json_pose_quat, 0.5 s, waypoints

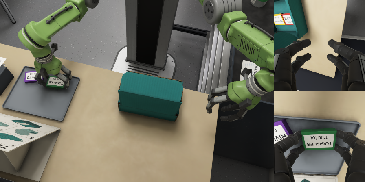R 514 -252 23, 7 1 -100, -14 99 0, 67, tips 18 -42 146, 18 41 146, -18 41 146, -18 -42 146. L 524 362 150, 14 -34 -93, 8 94 -33, 36, tips 19 26 146, 18 -26 147, -18 -27 147, -18 26 147. Base. Camera 886 173 841, -45 -11 -88, -27 96 2
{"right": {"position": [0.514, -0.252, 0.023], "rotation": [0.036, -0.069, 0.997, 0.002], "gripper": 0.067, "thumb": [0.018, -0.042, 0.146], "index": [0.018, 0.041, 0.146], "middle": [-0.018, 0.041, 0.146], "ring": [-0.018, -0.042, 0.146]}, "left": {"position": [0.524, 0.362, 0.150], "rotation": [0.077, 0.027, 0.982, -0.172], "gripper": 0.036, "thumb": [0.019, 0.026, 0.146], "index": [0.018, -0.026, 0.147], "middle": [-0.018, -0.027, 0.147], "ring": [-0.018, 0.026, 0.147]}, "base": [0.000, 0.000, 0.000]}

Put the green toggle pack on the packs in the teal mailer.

{"right": {"position": [0.500, -0.209, 0.082], "rotation": [0.038, -0.060, 0.997, 0.001], "gripper": 0.053, "thumb": [0.018, -0.028, 0.144], "index": [0.018, 0.018, 0.142], "middle": [-0.018, 0.020, 0.143], "ring": [-0.018, -0.018, 0.142]}, "left": {"thumb": [0.018, 0.026, 0.147], "middle": [-0.018, -0.026, 0.146]}}
